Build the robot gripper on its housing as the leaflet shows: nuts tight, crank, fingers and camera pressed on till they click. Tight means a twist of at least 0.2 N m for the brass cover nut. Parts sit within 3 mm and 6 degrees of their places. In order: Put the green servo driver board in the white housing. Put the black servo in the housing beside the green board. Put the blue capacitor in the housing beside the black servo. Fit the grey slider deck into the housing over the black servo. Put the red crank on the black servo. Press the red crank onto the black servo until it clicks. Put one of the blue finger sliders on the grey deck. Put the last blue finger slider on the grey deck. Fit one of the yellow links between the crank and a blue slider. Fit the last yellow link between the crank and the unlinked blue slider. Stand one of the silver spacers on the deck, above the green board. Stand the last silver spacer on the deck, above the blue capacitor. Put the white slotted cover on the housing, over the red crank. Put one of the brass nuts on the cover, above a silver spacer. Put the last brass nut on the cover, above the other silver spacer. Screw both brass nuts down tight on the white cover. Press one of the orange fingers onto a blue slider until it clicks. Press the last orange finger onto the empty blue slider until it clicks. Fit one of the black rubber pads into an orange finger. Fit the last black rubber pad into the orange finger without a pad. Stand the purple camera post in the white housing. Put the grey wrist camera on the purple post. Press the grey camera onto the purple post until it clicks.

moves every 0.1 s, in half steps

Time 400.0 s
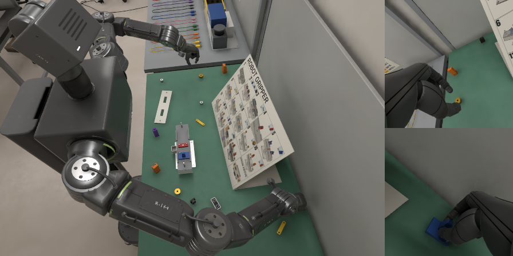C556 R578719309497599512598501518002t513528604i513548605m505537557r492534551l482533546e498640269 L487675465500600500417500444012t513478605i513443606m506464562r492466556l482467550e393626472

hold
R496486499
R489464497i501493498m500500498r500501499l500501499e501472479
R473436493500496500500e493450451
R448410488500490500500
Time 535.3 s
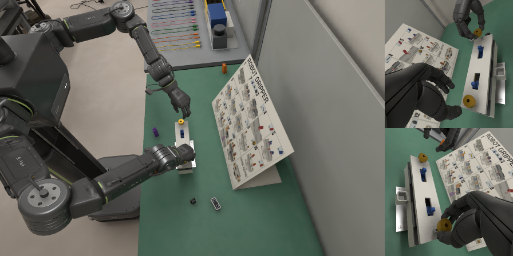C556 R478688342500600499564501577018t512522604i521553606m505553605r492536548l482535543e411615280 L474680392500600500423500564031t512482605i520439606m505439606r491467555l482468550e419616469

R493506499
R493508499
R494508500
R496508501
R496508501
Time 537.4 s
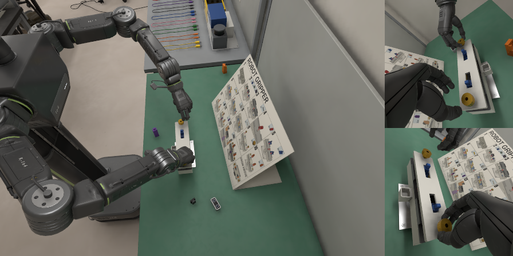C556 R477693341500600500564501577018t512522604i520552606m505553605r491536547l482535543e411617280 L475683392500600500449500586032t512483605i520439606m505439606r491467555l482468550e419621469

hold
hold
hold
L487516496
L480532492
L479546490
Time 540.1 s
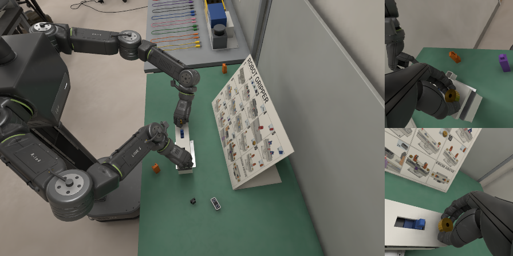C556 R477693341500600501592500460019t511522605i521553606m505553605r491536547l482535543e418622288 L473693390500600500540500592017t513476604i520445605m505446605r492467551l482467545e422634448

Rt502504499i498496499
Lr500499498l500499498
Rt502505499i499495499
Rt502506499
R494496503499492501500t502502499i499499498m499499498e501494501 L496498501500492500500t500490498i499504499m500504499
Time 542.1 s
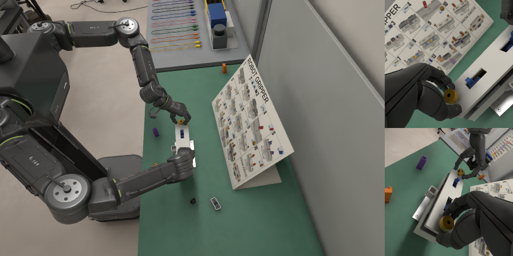C556 R477694340500600498494502600028t512519605i520560605m505559605r491534552l481534547e416625287 L472694390498600500400498494027t513481605i520441605m505440605r492466554l482467549e422627459

R496492507506412500500r500500502 L499494501501412496500
R494494506503454500500l501499502 Lr500500502
Rr500500502 Lr500500501
Rr500500502l500500501
Rl500500501
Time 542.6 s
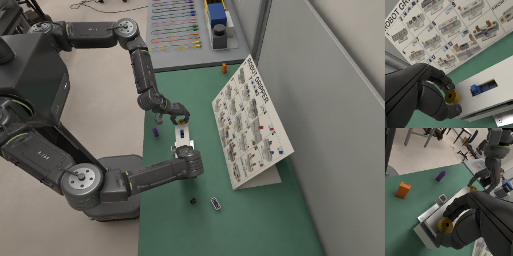C556 R477693341500600500466500594028t512519605i520560605m505559605r492534555l482533549e422627295 L472693390500600500406500466027t513481605i520441605m505440605r492466555l482467550e424623449

hold
hold
hold
Rt500504500i500497500m500497500 L497498503t500497500i500503500m500504500
R497496500500506500500t500505500i500496500m500496500 L497498503500504500500t500495500i500505500m500505500e500488500
R497496500500528500500t500505500i500496500m500495500 L497498503500528500500m500505500e499482516
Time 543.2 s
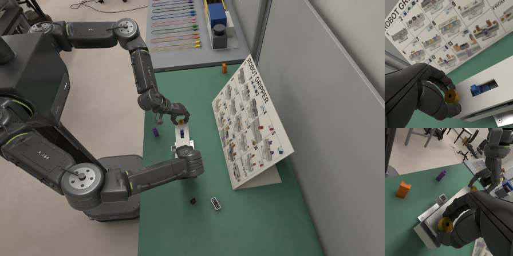C556 R477693341500600500466500594023t512521605i520557605m505557605r491534555l482533550e422627295 L472693390500600500406500466022t513478605i520443605m505443606r492466555l482467550e424623449

R497496500500558500500t500501500i499500500m501500500 L499498501500558500500t500496499i499502499m500502499
R497498500497596500500t501505499i499499500m500499500 L499498501500596500500t500491498i499504499m500504498r500500498l501500499e489476562
R497498500499624499500t501509497i499497499m500496498r500500497l500500498 L497498503500624500500t501485495i499506498m500506497l501500498
R496496501501632499500t501513496i499494498m500494497l501500498 L496498504499630499500t500485495r500500497e485470569
R497496503503624497500t501512496i499493498m500493497e469440455 L496498504499624499500t500484495i499507498m500508497l501500498
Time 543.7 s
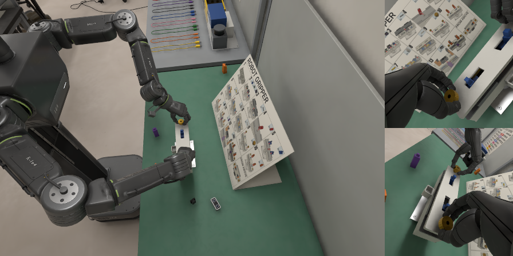C556 R477694341500600497522503597018t512526604i520557605m505556605r492534553l482533548e415623284 L472693390499600501402499522018t515475604i520445605m505445605r492466553l483467548e422618459

R497496503504614499500t501512496i499492498r500500498l501501498 L497498503497614500500r500500498l500500498
R497494503504604499500r500500498e499426499 L497496503497606500500t499486496r500500498l500500498
R494494506504596499500r500500498l500500498 L500496503497598500500t499487496r500500498l500500498
R493494507504592499500r500500498l500500498 L500496503497592497500
R494494506503596497500 L501496501497594497500m499510497r500500498l500499498
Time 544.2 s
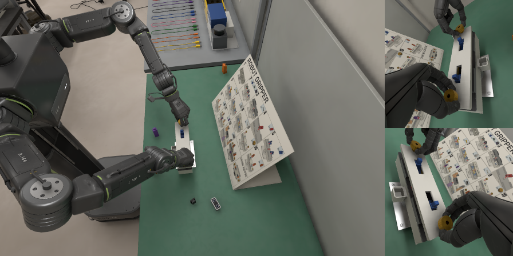C556 R477694340499600498575502566017t511526603i520557605m505554604r492534551l482534546e413612282 L472693390499600502434498575017t513474604i520445605m506444605r492466550l482467545e421613462

R497494506501610496500t504512497r500501498l500500498 L501496501496608499500e493602504
R500494506500626494500 L500496503496626501500
R501494504500642494500 L497496503494642503500t498485495m500506498r500499499l500499499
R501494504500646494500r500501499l500501499e551532565 L496496501493646501500e518562380
R501494504499612496500 L494496500492614503500
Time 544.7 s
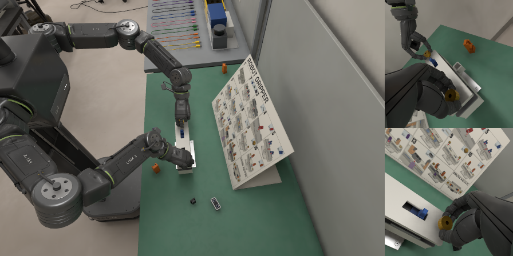C556 R477694341498600500600502496017t511526604i520556605m505555604r492535548l482534544e416618285 L473693390500600504503496600017t515475604i520445605m505446605r492466548l482466543e422630456

R500494503499570496500 Lt496486495r499499499
R500496503t505514495r500501499
Rt506515495m500497499
hold
hold
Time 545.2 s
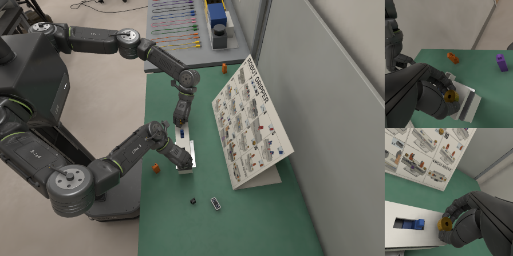C556 R477693341501600500591499458017t511524604i520555605m505554604r492536547l482535543e419619290 L473693390500600500541500591017t513476604i520446605m505446605r491465547l482465543e423632447

L497496500
R499498501500500500500
hold
hold
hold
R500498503500474503500t505513496i499495499 L497496500500474500500t499487497i499505499m500506498r500499499
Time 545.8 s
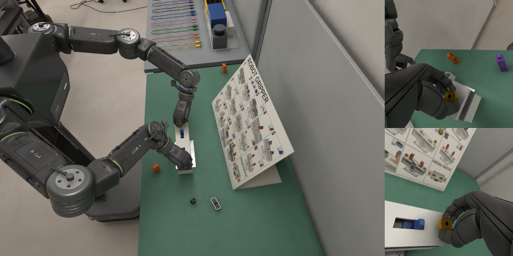C556 R477693341501600500591499458017t511524604i520555605m505554604r492536547l482535543e419619290 L473693390500600500542500591017t512476604i520446605m505446605r491465547l482465543e423632447

R500496503500442503500t502505499i500498500m500499500 L497498500500442500500t500495499i500502500m500503499
R500496503500402503500t500499500i500501500m500501500e464482453 L499498501501402499500t500501500i500499500m500499500r500501500e485474598
R500496503499376501500 L499498501499376499500r500501500
R499498501500374500500t499499500i500502500m500502500 L496496501496374499500t500501500i500498500m500498500e488430581
R497496500501386499500t499498500i500503500m500502500 L493496499493386499500t500502500i500499500m500497500e499404538
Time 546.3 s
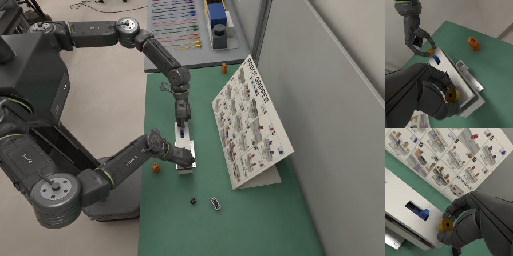C556 R477694341499600499599502513022t512522604i520556605m505556605r492536547l482535543e414616283 L473694390500600503486497599021t512478604i520443605m505444605r491465547l482465543e421626461

R497496500501400499500i500502500m500502500 L493496499493402499500i500499500
R499496499501412499500i500500499 L494498500496412499500
R500496497501420499500i500499500 L494498503497420500500t501501500e508388441
R503496497503428497500 L493496504499426501500e504446467
R503494500503430497500 L492496503497430503500e500512506
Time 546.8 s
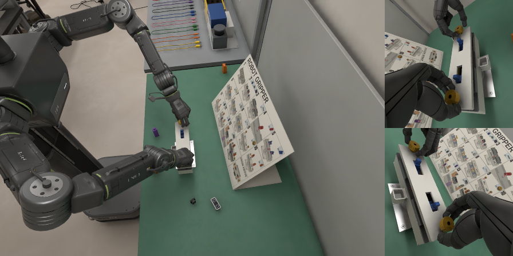C556 R476694341498600499578502563025t511520604i520558605m505558605r492536547l482535543e413611282 L473694390501600502437499578026t512480604i520442605m505442605r491465547l482465543e422605456

R500494503503432497500 L496496501497430500500i500499500m500499500r500500503l500501502
R499496504501416499500 L500496503497416497500r500501503l500501504
R497498503501390501500 L501496501499390496500e508544480
R496498501501364501500r500500501l500500501 L501496501500364497500r500500502l501501503e515532442
R496496504504346501500 L501496499500348497500t500501500i500499500r500500502l501501502
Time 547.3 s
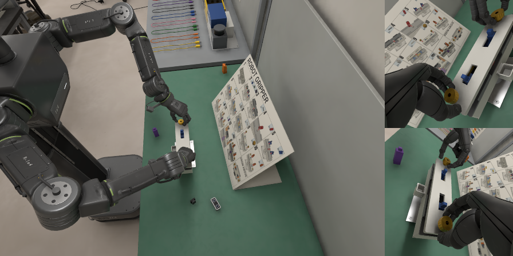C556 R477693340499600497526503597025t511520604i520558605m505558605r492536547l482535543e415621284 L472693390499600500403499525027t513480604i520441605m505441605r491466551l482467547e423612457

R496496504507364501500 L500496500501366496500l501501502e517524409
R494496506506408500500 L497496500501408496500r500500502
Ll500500501
R494496503500480500500 Lr500500502l500500501
Rr500499501 Lr500500502
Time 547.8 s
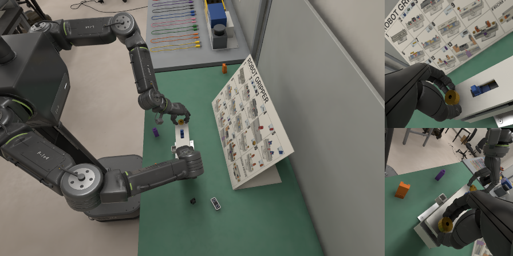C556 R477693341500600500468500595025t511520604i520558605m505558605r492536548l481535544e422627295 L473693390500600500406500467028t513481604i520440605m505441605r492466553l482468549e425615446

Rt501499500i500501500m500501500r500498503l501498502
Ri500502500r500499502l500499502 Lr500500501
Rr500498503
Rt501505500i500496500m500496500r500499505l500500505 Lt500495500i500505500m501505500
Ri500496500
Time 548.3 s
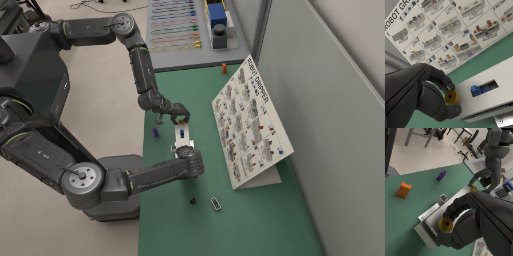C556 R477693341500600500466500594025t512520604i520558605m505558605r492533553l482533547e422627295 L473693390500600500406500466026t513480604i520442605m505442605r492466555l482468550e425615445

R497498503500516500500i500496500 L497498503500514500500i500505500m500505500
R497498503500542500500i500499500m500499500 L497500503500542500500i499502499m500501499
R497498500499578499500t501508498i499497499m500497499r500500499l501500498e463484441 L497500503500578500500t500492498i499504499m500504498r500500499l500499499e490504564
R497498500499614499500t502515495i499494498m500495497r500500497 L496500501499614501500t501486496i499506498m500506497r500500497l501500498
R496498501500630497500m500494497e447452425 L496498501499630501500t501485495i499507498m499507498l501500498
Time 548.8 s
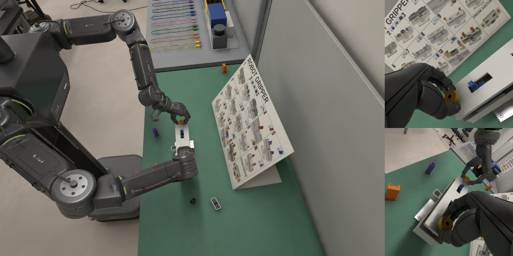C556 R477693341500600499488501599019t512525604i520556605m505556605r492534555l482533549e418625289 L473693390500600501401500488019t513477604i520446605m505445605r492466555l482467549e424615452

R496496501503628497500t502514496i499491498m500492498r500500498l500500498 L497496503499626499500t501485495i499507498m499508497r500500498l501500498
R497496503503616497500t502513496r500500498 L497498503499618499500r500500498l500500498
R497496503506604497500r500500498l500500498 L497498503497606500500t500486496i499508498r500500498l500500498
R494496503504594499500m499494498r500500498e500440503 L497498503497596500500r500500498l500500498
R493496504504588499500t501514496r500500498l501501498e497474497 L499496501497588497500
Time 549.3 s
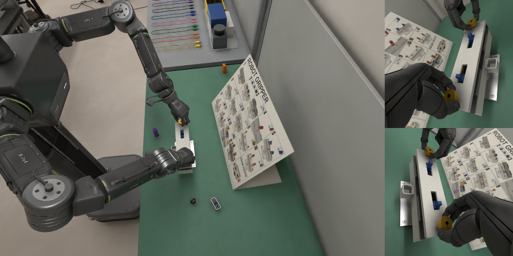C556 R477693341500600497562502579017t513525604i521556605m506554605r492534551l482533546e413613282 L472694390499600502421498561017t514474604i520445605m504445605r492466551l482467546e422610460

R496496504504584499500e497504497 L501496501497584497500t500488496m501510497r500500498l500499498
R497496503501592499500r500501498l500500498 L501496501497590497500
R499496504501608496500 L499496501497608500500
R500496503500626497500 L497496503496626501500t499485495m500506498r500499499l500499499
R503496503499642496500e541536549 L497498503494642503500e511590418
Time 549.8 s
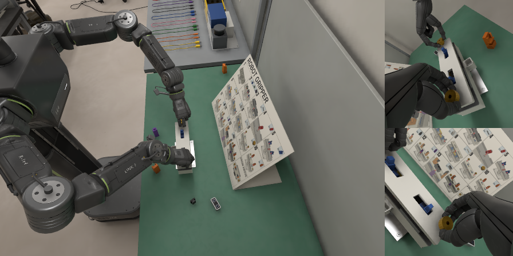C556 R477693341498600499597502522017t511526604i521556605m505555605r492534548l482534544e413616282 L473693390500600504477497597017t514476604i520446605m505446605r492466548l482466543e421624462

R501496501499644496500t504513496i498491497m500493497r499501499l500501499 L497496503494642503500
R501496501499610496500 L496496501492608503500
L496496499494566503500t497486496m500508497r500499499l500499500
R499496501t503515495m501496498r500501499l500501500
hold
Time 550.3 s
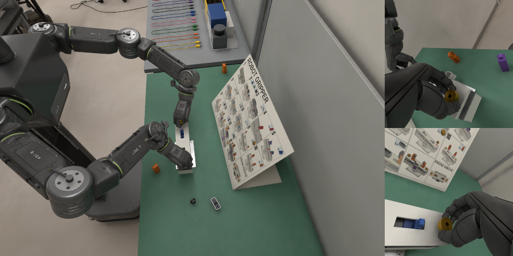C556 R477693341500600500591500459017t512524604i520554605m505553604r491535547l482535543e419620290 L473693390500600500541500591017t513476604i520446605m505445605r492465547l482465543e423632447

hold
hold
hold
R499496501500474500500t502511497i499495499m500497499 L497498500500472500500t499490497i499504498m500505498r500499500
R499498501500442500500t501503500i500499500m500499500e480488472 L497498500500440500500t500497500i500501500m500501500r500499500
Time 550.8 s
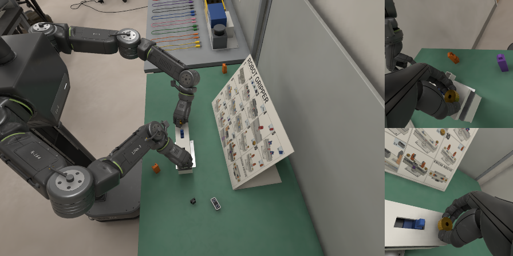C556 R477693341500600500593500463018t512524604i520555605m505554604r492536547l482535543e419620290 L473693390500600501537499593018t513476604i520446605m506445605r492464547l482465543e423632447

R499498501500402500500t500499500i500501500m500501500 L499498501501400499500t500501500i500499500m500499500r500501500
R499498501499376501500t500499500i500501500m500501500 L497498503499374499500t500501500i500499500m500498500r500501500e484450605
R497498500500374500500t500499500i500502500m500502500 L496498501496376499500t500501500i500498500m500498500
R497496500500386500500t500498500i500503500m500502500e476466473 L494496500493388499500t500502500i500498500m500497500e499402538
R497496500501400499500m500502500 L492496500493402499500t500503500i500498500m500497500
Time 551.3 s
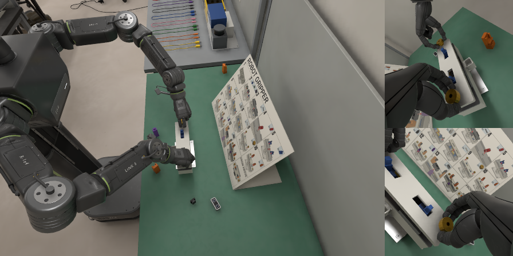C556 R477694341499600499594502534024t512521605i520558605m505557605r492536547l482535543e413616281 L473694390500600502466498594024t512479605i521443605m506442605r492465547l482465543e421623463

R499496499501410499500i500501500 L493496501496412499500e511366452
R501496499503420497500i500499500 L492498503497420500500e508390443
R503496497503428497500 L492498503497426503500i499499500r500500502l500502502e504452470
R503494500503432497500m500499499 L493496501496430501500r500501503l500501502e500512506
R501494501501432499500 L496496501497430500500r499499504l500502504
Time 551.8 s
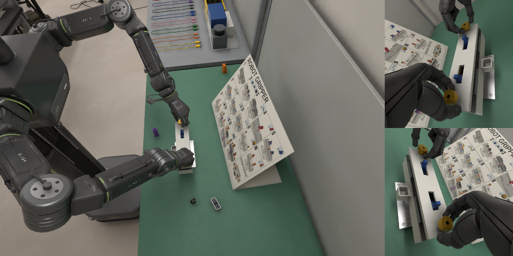C556 R477693341500600499566501575025t512520605i520558605m505558604r492536547l482535543e413612282 L472694390499600501425498566027t512481604i520441605m506441605r492466550l482466545e422606457

R499496504500416500500 L500496503499414499500r500501505l500500503
R497498503501390501500 L501496501500388497500r500501504l500500502
R497498503503364500500 L503496500500364497500l500500501e515534442
R496498504504346501500 L501496499500348494500r500500502l501501502e518528414
R494496506507364501500 L500496500500366494500l501501502
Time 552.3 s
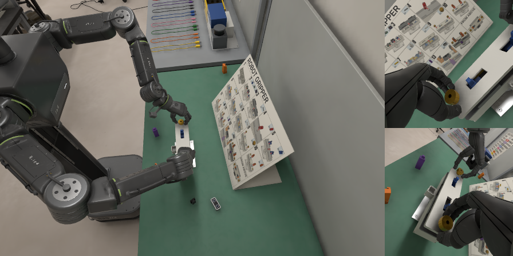C556 R477694340500600497496503600025t512520605i520559605m505558604r492536547l482535543e417624287 L473693390499600500400499495028t512481604i520441605m506441605r492466555l482467549e424614454

R494494506506406500500 L496496501501408496500
Ri500498499 Ll500500501
Ri500499499
hold
Ri500501500
